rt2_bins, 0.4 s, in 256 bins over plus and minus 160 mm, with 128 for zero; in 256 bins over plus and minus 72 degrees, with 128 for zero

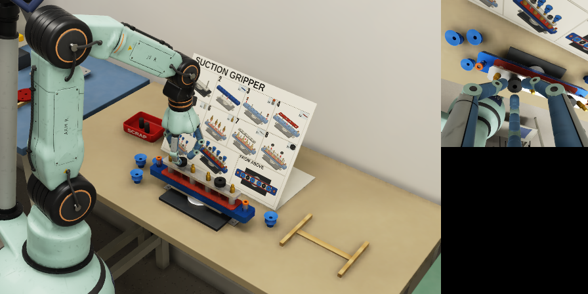R 302 28 983, 0 0 -100, 12 -99 0, 27, tips 0 -22 146, 19 11 146, -19 11 146. Base. Camera -428 -1112 1966, 49 65 -58, 81 -59 2

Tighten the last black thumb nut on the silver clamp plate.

0 128 128 128 129 128 219 205 128 128 128 128 128 128 128 128 128 128 128 128
